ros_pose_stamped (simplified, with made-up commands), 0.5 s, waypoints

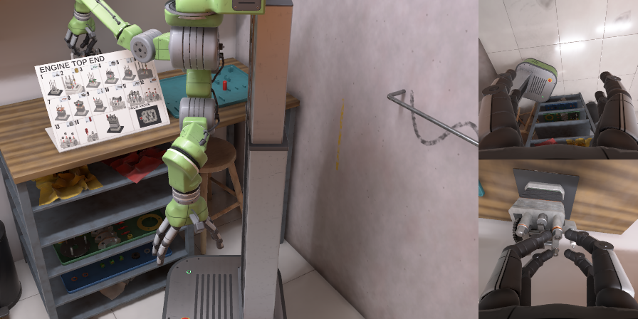R 555 -527 1032, 23 -27 -93, 76 65 0, 19, tips 19 -17 146, 18 18 147, -18 17 147, -18 -17 147. L 96 468 924, 0 0 -100, 93 37 0, 126, tips 18 74 147, 18 -74 147, -18 -74 147, -18 74 147. Base. Camera 22 1412 1782, -4 -84 -54, -100 3 2
right_pose: {position: {x: 0.5550, y: -0.5269, z: 1.0316}, orientation: {x: 0.412, y: 0.893, z: -0.076, w: 0.164}}
right_gripper: {position: 0.0191}
right_thumb: {thumb_x: 0.0186, thumb_y: -0.0173, thumb_z: 0.1464}
right_index: {index_x: 0.0184, index_y: 0.0178, index_z: 0.1466}
right_middle: {middle_x: -0.0184, middle_y: 0.0174, middle_z: 0.1467}
right_ring: {ring_x: -0.0184, ring_y: -0.0170, ring_z: 0.1467}
left_pose: {position: {x: 0.0958, y: 0.4684, z: 0.9242}, orientation: {x: 0.560, y: 0.828, z: 0.000, w: 0.001}}
left_gripper: {position: 0.1261}
left_thumb: {thumb_x: 0.0184, thumb_y: 0.0740, thumb_z: 0.1466}
left_index: {index_x: 0.0184, index_y: -0.0741, index_z: 0.1465}
left_middle: {middle_x: -0.0184, middle_y: -0.0741, middle_z: 0.1465}
left_ring: {ring_x: -0.0184, ring_y: 0.0741, ring_z: 0.1465}
base: {forward: 0.0000, left: 0.0000, turn_left: 0.000}

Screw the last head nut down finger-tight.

right_pose: {position: {x: 0.5597, y: -0.5122, z: 1.0319}, orientation: {x: -0.130, y: 0.973, z: 0.026, w: 0.191}}
right_gripper: {position: 0.0189}
right_thumb: {thumb_x: 0.0186, thumb_y: -0.0176, thumb_z: 0.1466}
right_index: {index_x: 0.0184, index_y: 0.0182, index_z: 0.1465}
right_ring: {ring_x: -0.0184, ring_y: -0.0165, ring_z: 0.1466}
left_pose: {position: {x: 0.0961, y: 0.4682, z: 0.9242}, orientation: {x: 0.560, y: 0.828, z: 0.000, w: 0.001}}
